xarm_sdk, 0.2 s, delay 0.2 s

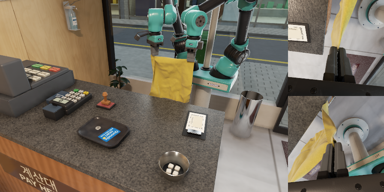R 599 -135 1102, 0 0 -100, -50 -87 0, 2. L 584 75 1102, 0 0 -100, -99 -14 0, 2. Camera 1500 394 1423, -72 -48 -50, -55 83 -1
right.set_servo_cartesian([599.1, -134.5, 1101.9, -179.9, 0.3, -29.9])
right.set_gripper_position(16)
left.set_servo_cartesian([584.1, 74.7, 1101.9, -179.8, -0.2, -81.9])
left.set_gripper_position(21)

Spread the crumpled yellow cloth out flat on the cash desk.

right.set_servo_cartesian([658.0, -118.6, 1044.0, -179.8, 1.7, -55.1])
right.set_gripper_position(0)
left.set_servo_cartesian([637.3, 82.0, 1047.2, -179.7, -0.2, -81.9])
left.set_gripper_position(0)
